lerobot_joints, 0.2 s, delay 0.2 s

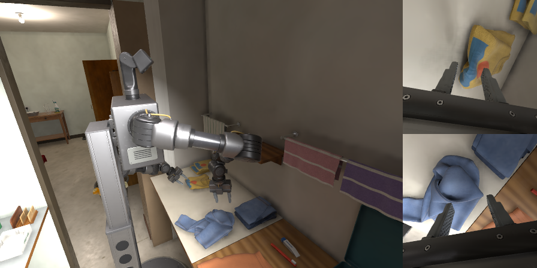R joints 78 24 -118 114 -61 -33 122, 418 -177 182, 17 1 -98, 80 -59 13, 60. L joints -28 -10 18 106 -14 -36 84, 336 298 55, 66 4 -75, 75 3 66, 43. Torso joints 933. Base. Camera 0 -971 874, 34 88 -33, 92 -38 -5
{"right_j1.pos": 77.6, "right_j2.pos": 24.3, "right_j3.pos": -118.4, "right_j4.pos": 113.8, "right_j5.pos": -61.3, "right_j6.pos": -33.3, "right_j7.pos": 121.8, "right_grip.pos": 54, "left_j1.pos": -28.2, "left_j2.pos": -9.8, "left_j3.pos": 17.9, "left_j4.pos": 106.1, "left_j5.pos": -13.5, "left_j6.pos": -35.6, "left_j7.pos": 84.4, "left_grip.pos": 40, "t1.pos": 933.1, "forward.pos": 0.0, "left.pos": 0.0, "turn_left.pos": 0.0}

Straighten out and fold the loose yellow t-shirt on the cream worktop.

{"right_j1.pos": 77.6, "right_j2.pos": 24.3, "right_j3.pos": -118.4, "right_j4.pos": 113.8, "right_j5.pos": -61.3, "right_j6.pos": -33.3, "right_j7.pos": 121.8, "right_grip.pos": 54, "left_j1.pos": -27.5, "left_j2.pos": -7.4, "left_j3.pos": 15.4, "left_j4.pos": 111.7, "left_j5.pos": -13.1, "left_j6.pos": -45.2, "left_j7.pos": 78.3, "left_grip.pos": 34, "t1.pos": 933.1, "forward.pos": 0.0, "left.pos": 0.0, "turn_left.pos": 0.0}
